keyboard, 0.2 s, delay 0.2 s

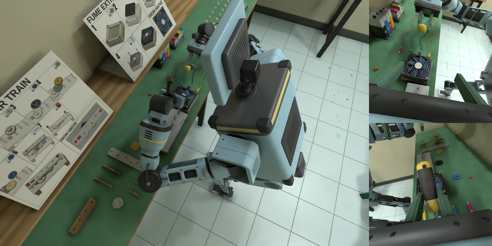R 38 915 857, -38 50 -78, -90 0 43, 30. L -18 849 624, 35 61 71, 90 0 -44, 110. Base. Camera 1892, 0 88 48, 100 0 0

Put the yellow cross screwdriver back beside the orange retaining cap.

R> x30 L> f1 w1
